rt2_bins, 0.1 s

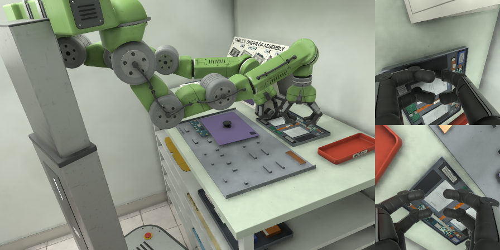R 553 -447 54, 0 0 -100, -38 92 0, 29, tips 19 -28 131, 18 17 131, -18 17 131, -18 -18 131. L 635 -307 19, 36 -30 -88, 75 -47 46, 0, tips 0 0 147, 18 -11 108, -18 -11 108, -18 11 108. Base. Camera -306 -848 540, 58 68 -45, 72 -68 -12

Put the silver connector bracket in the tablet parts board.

0 135 132 127 127 128 143 211 128 129 128 128 126 128 128 126 128 128 131 128 128 128 128 128 128 128 255 128 128 128 128 128 128 128 128 128 128 128 128 128 128 128
